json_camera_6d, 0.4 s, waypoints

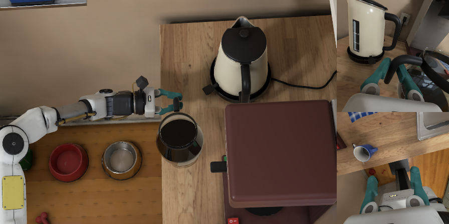R 53 480 1106, 7 36 93, 2 93 -36, 72. L 26 -29 1471, 100 -3 6, 5 93 -37, 9. Camera 1439, -8 -35 -93
{"right": {"position": [0.053, 0.480, 1.106], "rotation": [0.997, -0.044, -0.062, 0.019, 0.933, -0.358], "gripper": 0.072}, "left": {"position": [0.026, -0.029, 1.471], "rotation": [0.045, -0.375, -0.926, 0.052, 0.927, -0.372], "gripper": 0.009}}

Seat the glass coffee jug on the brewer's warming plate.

{"right": {"position": [0.053, 0.480, 1.105], "rotation": [0.997, -0.045, -0.062, 0.019, 0.934, -0.357], "gripper": 0.072}, "left": {"position": [0.025, -0.028, 1.465], "rotation": [0.043, -0.394, -0.918, 0.050, 0.919, -0.391], "gripper": 0.000}}
